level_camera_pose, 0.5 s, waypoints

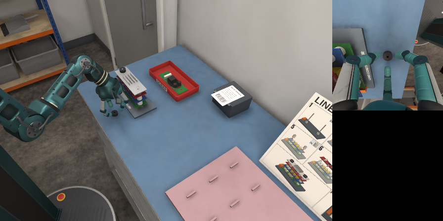R -227 751 695, 0 100 0, -100 0 -5, 40, tips 0 -29 152, 25 14 152, -24 14 152. Base. Camera 790, -1 74 67, 100 1 0
R443688424500600500400500495040t500500500i500500500m500500500 B500500500

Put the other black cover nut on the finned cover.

R443693424500600500400500495041t500499500
